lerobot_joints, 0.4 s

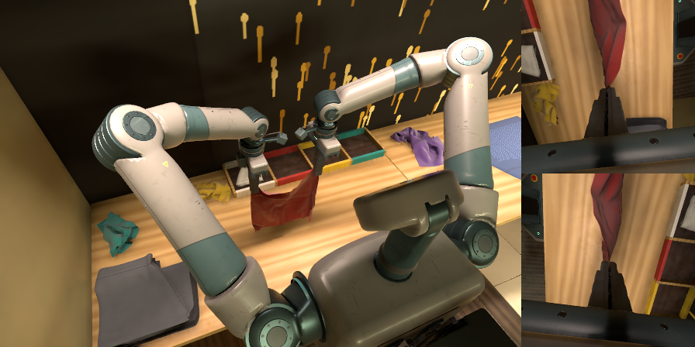R joints 130 28 -122 118 118 -67 -13, 500 -118 312, 0 0 -100, 100 -4 0, 2. L joints 133 23 -127 115 123 -62 -21, 509 103 312, 0 0 -100, -100 4 0, 2. Torso joints 735. Base. Camera -118 326 1097, 63 -25 -73, -37 -93 -1
{"right_j1.pos": 130.3, "right_j2.pos": 27.6, "right_j3.pos": -121.5, "right_j4.pos": 117.7, "right_j5.pos": 118.4, "right_j6.pos": -66.9, "right_j7.pos": -13.4, "right_grip.pos": 1, "left_j1.pos": 133.4, "left_j2.pos": 23.2, "left_j3.pos": -126.6, "left_j4.pos": 115.4, "left_j5.pos": 122.6, "left_j6.pos": -62.0, "left_j7.pos": -21.4, "left_grip.pos": 1, "t1.pos": 734.9, "forward.pos": 0.0, "left.pos": 0.0, "turn_left.pos": 0.0}

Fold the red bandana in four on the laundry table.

{"right_j1.pos": 130.4, "right_j2.pos": 28.5, "right_j3.pos": -121.7, "right_j4.pos": 118.1, "right_j5.pos": 118.2, "right_j6.pos": -66.8, "right_j7.pos": -13.7, "right_grip.pos": 0, "left_j1.pos": 133.3, "left_j2.pos": 22.4, "left_j3.pos": -126.3, "left_j4.pos": 115.0, "left_j5.pos": 122.9, "left_j6.pos": -62.1, "left_j7.pos": -21.1, "left_grip.pos": 0, "t1.pos": 734.9, "forward.pos": 0.0, "left.pos": -36.4, "turn_left.pos": 0.0}
